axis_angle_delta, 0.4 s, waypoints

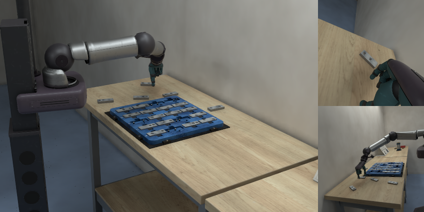R 557 454 59, -1 0 -100, 18 98 0, 34, tips 15 13 125, 15 80 126, 7 43 74, -10 41 66, -22 39 60. Base. Camera -11 -1737 810, 25 90 -37, 96 -26 0

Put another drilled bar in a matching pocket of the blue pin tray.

position: 0.7 12.2 0.1; rotation: 0.00 -0.06 -1.00 10.3; gripper: 3.4; thumb: 0.0 -0.1 0.0; index: 0.0 0.0 0.0; middle: 0.0 0.0 0.0; ring: 0.0 0.0 0.0; little: 0.0 0.0 0.0
base: 0.0 0.0 0.0
